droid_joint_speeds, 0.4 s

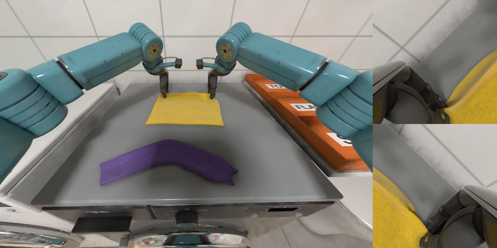R joints 123 17 -82 63 67 -78 47, 763 -106 17, -1 0 -100, 100 0 -1, 1, tips 16 34 125, 21 49 125, 4 50 125. L joints 123 13 -82 57 67 -77 46, 772 91 16, -1 0 -100, -100 -1 1, 0, tips 15 -33 125, 21 -48 125, 3 -47 123. Torso joints 56. Base. Head 0 40. Camera 281 0 260, 76 0 -64, 0 -100 0

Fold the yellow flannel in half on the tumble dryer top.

[0.03, 0.01, 0.02, 0.02, 0.01, -0.03, 0.01, 1.00, 0.000, 0.000, 0.000, 0.000, 0.000, 0.000, 0.000, 0.000, 0.000, 0.04, 0.00, 0.02, 0.00, 0.01, -0.04, -0.01, 1.00, 0.000, 0.000, 0.000, 0.000, 0.000, 0.000, 0.000, 0.000, 0.000, 0.000, 0.000, 0.000, 0.000, 0.00, 0.00]
